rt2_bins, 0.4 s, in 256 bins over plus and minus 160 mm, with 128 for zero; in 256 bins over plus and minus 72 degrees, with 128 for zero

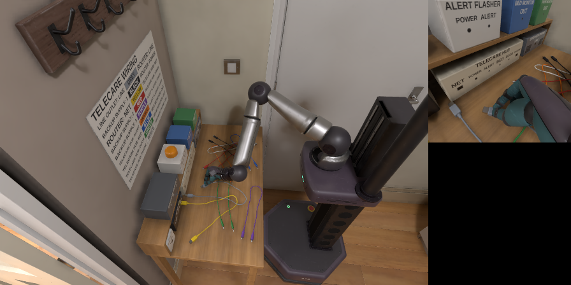R 584 46 843, 46 24 -85, 46 -89 0, 0, tips 15 43 125, 18 53 126, 6 44 66, -10 42 58, -22 41 53. Base. Camera 394 685 1845, 14 -67 -73, -99 -13 -6

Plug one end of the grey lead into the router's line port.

0 156 159 125 131 123 112 215 128 117 128 127 137 128 128 128 131 128 128 131 128 127 130 128 128 128
